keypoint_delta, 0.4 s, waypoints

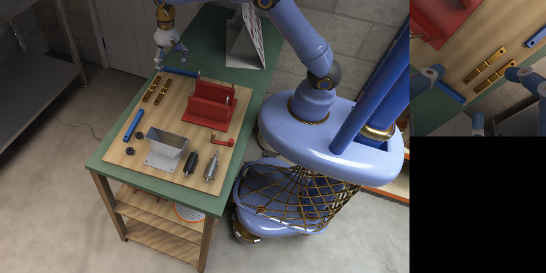R -97 742 934, 1 100 -1, -100 1 1, 84, tips 0 -55 147, 41 24 147, -41 24 147. Base. Camera 938, 5 79 61, 100 -6 0

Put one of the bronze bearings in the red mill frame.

R471593519469501482528498527t500515500i489493500m511493500 B500500500
